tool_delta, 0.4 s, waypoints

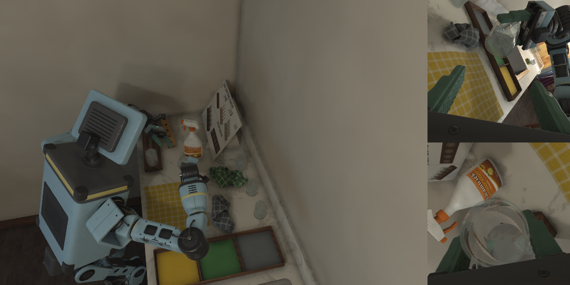R -108 1189 1017, -8 64 77, -32 71 -63, 57. L -236 1173 1139, 60 21 -77, -48 -68 -56, 80. Base. Camera 1396, 1 71 70, 100 -1 0

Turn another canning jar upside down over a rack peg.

R449480533513484520494 L500508531494503497500 B500500500
